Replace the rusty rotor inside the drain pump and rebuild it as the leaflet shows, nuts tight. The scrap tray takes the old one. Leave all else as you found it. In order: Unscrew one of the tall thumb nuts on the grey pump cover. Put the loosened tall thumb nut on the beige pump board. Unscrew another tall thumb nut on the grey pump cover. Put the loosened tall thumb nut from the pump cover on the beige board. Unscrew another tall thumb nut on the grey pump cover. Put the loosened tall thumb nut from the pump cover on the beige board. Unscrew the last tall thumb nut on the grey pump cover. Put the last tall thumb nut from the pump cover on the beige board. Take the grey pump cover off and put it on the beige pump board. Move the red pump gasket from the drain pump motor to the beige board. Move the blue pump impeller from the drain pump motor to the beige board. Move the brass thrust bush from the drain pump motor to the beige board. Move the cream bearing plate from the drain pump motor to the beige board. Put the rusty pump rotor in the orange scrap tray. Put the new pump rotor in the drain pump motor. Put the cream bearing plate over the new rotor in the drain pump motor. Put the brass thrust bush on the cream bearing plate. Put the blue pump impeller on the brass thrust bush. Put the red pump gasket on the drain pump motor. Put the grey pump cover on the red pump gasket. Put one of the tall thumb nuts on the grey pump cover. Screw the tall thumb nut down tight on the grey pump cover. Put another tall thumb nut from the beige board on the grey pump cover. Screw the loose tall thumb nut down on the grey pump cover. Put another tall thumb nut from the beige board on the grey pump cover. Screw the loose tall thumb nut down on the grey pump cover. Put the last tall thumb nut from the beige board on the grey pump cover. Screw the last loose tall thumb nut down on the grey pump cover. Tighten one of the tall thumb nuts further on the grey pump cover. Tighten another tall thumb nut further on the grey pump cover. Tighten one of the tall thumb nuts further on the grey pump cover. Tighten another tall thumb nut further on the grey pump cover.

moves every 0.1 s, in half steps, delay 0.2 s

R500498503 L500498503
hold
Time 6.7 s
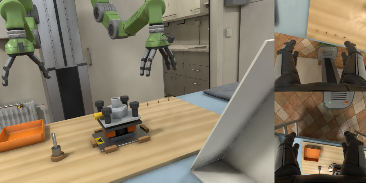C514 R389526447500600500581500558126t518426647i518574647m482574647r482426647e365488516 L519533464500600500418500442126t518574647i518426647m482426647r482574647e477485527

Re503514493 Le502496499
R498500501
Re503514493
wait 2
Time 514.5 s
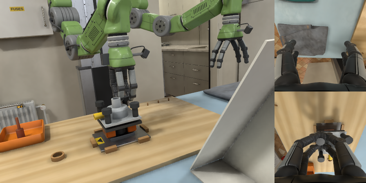C514 R486540398499600500519500402000t519496645i518505646m482505646r482496645e442502457 L591531459500600500408500460126t518574647i518426647m482426647r482574647e534487508

R497498502499524498500
Rt499530479i500457465m500457465r500542465e500484500
Rt499525484i500463474m500463474r500536474
Rt499524485i500465476m500465476r500534476
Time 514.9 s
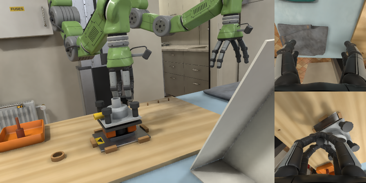C514 R485540398500600500489500401000t519496645i518505646m482505646r482496645e442502457 L591531459500600500408500460126t518574647i518426647m482426647r482574647e534487508

R498498501500498500500t500523485i500466476m500466476
R498498501500492500500t500516490i500474484m500474484r500525484
R497496502500478500500t500503497i500493495m500492495r500507495
R497494502500440500500t500493501i500507500m500506500r500493500
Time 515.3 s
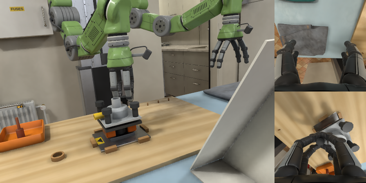C514 R485540398500600500491500400000t519495645i518505646m482505646r482496646e442502457 L590531459500600500408500460126t518574647i518426647m482426647r482574647e534487508

R498490501500402500500t500492502i500508501m500508501r500492501
R498488501500386500500t500493501
R497488502500384500500
R497494502500384500500t500499500m500502500
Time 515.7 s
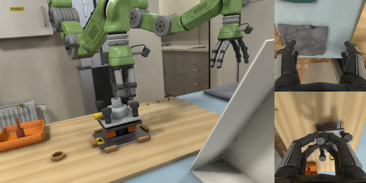C514 R485538398500600500562500421009t519487647i518512647m482512647r482488646e442500457 L591531459500600500408500460126t518574647i518426647m482426647r482574647e534487508

R498498501500384500500
R498498501500382500500
R497498502500382500500
R497498502500382500500
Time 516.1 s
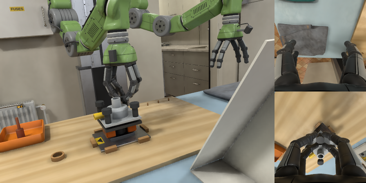C514 R485537398500600500599500487010t519487647i518513647m482513646r482487647e442498458 L590531459500600500408500460126t518574647i518426647m482426647r482574647e534487508

R498498501500384500500
R498498501500384500500
R498498501500384500500
R496500501500384500500
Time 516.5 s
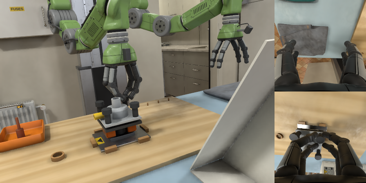C514 R485537398500600500572500569010t519487647i518513647m482513646r482487647e441495458 L590531459500600500408500460126t518574647i518426647m482426647r482574647e534487508

R497500502500384500500
R498498501500384500500
R498498501500384500500
R498498501500382500500
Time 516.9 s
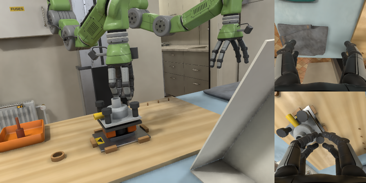C514 R485537398500600500492500600010t519487647i518513647m482513646r482487647e441492459 L590531459500600500408500460126t518574647i518426647m482426647r482574647e534487508

R497500502499384498500
R497498502499384498500
R498498501500384500500
R498498501500382500500
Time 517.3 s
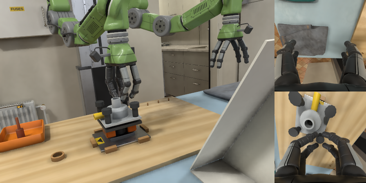C514 R485537398500600500417500556010t519487647i518513647m482513646r482487647e440488459 L591531459500600500408500460126t518574647i518426647m482426647r482574647e534487508

R498498501499382498500
R498504501499384498500
R498508501500384500500
R498508501500384500500
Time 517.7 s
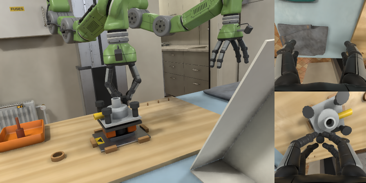C514 R485538398500600500404500470010t519487647i518513647m482513646r482487647e440485460 L591531459500600500408500460126t518574647i518426647m482426647r482574647e534487508

R497508502500392500500
R497504500500432500500
R498500501i500501500
hold
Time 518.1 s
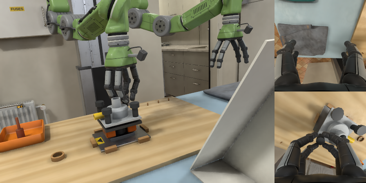C514 R486540398500600500449500414010t519487647i518513647m482513646r482487647e440482460 L591531459500600500408500460126t518574647i518426647m482426647r482574647e534487508

hold
Rt500503500i500497500m500498500r500503500
Rt500505500i500495500m500495500r500505500
Rt500505500i500495500r500505500
Rt500505500i500495500m500495500r500505500
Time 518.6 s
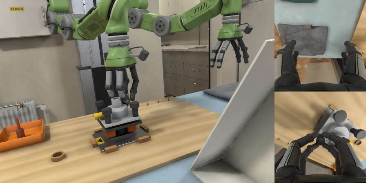C514 R486540398500600500450500414004t519490647i518510647m482511647r482490647e440482460 L590531459500600500408500460126t518574647i518426647m482426647r482574647e534487508

R498500501500502500500t500505500i500494500m500495500r500505500
R498500501500520500500t500501500i500498500m500499500r500501500
R497498502499544498500t500510495i500485493m500486493r500515493
R497498502499574498500t500522487i500468480m500469481r500532480
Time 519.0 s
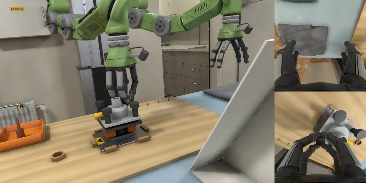C514 R486540398500600500444500417000t519494647i518507648m482508647r482493647e440483460 L590531459500600500408500460126t518574647i518426647m482426647r482574647e534487508

R498498501500598500500t500533477i500456463m500456465r500544464
R498498501500608500500t500534475i500454460m500454461r500545460
R496500501500610500500i500455460
R497498502500610500500r500544461
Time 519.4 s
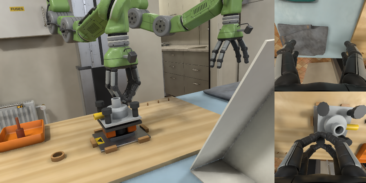C514 R485540398500600500404500471000t519496646i518505646m482505646r482496646e440486460 L591531459500600500408500460126t518574647i518426647m482426647r482574647e534487508

R497498502500610500500
R498498501500610500500
R498498501500610500500
R497498502500612500500
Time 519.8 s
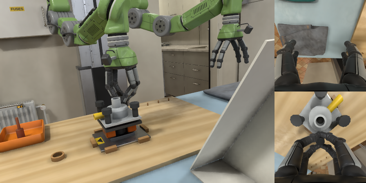C514 R485540398500600500414500551000t519496645i518505646m482505645r482496646e440489459 L591531459500600500408500460126t518574647i518426647m482426647r482574647e534487508

R497498502500612500500
R498498501500610500500
R498498501500608500500
R498498501500610500500
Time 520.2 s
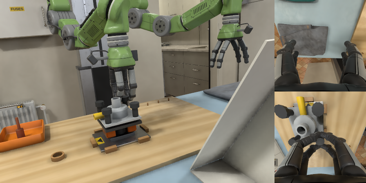C514 R485540398500600500482500598000t519496645i518505646m482505645r482496646e440493459 L590531459500600500408500460126t518574647i518426647m482426647r482574647e534487508

R497498500500612500500
R497500500500610500500
R498500501500610500500
R497500502500610500500
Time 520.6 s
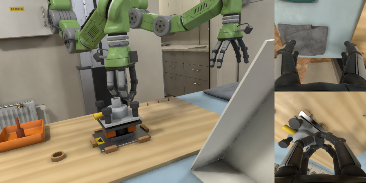C514 R485540398500600500561500579000t519496645i518505646m482505645r482496646e441496458 L591531459500600500408500460126t518574647i518426647m482426647r482574647e534487508

R498498501500610500500
R497498502500610500500
R497498502500610500500
R496500501500610500500
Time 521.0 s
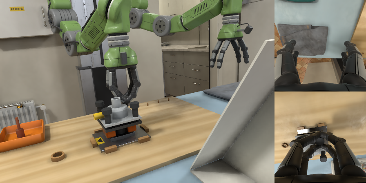C514 R486540398499600500600501508000t519496645i518505646m482505645r482497646e441498458 L591531459500600500408500460126t518574647i518426647m482426647r482574647e534487508

R497498502499610498500
R497498502500612500500
R497498502502604499500
R497500502500564500500
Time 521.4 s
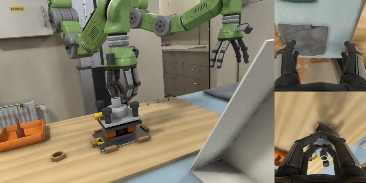C514 R485540398499600500572500431000t519496645i518505646m482505645r482497646e442500457 L590531459500600500408500460126t518574647i518426647m482426647r482574647e534487508

Rt499531478i500457464m500457465r500542465
Rt499526484i500463473m500463474r500536474
hold
Rt500527482i500461471m500462472r500537471
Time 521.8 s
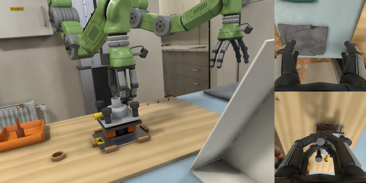C514 R485540398499600500550500413000t519496646i518505646m482506646r482496646e442501457 L591531459500600500408500460126t518574647i518426647m482426647r482574647e534487508

R498498501500492500500t500519488i500470480m500471481r500528481
R498498501500478500500t500504496i500491493m500490494r500508494
R497494502499442498500t499493500i500506499m500506500r500492500
R497490502500406497500t499492501i500508501m500508501r500491501
R498488501500388500500
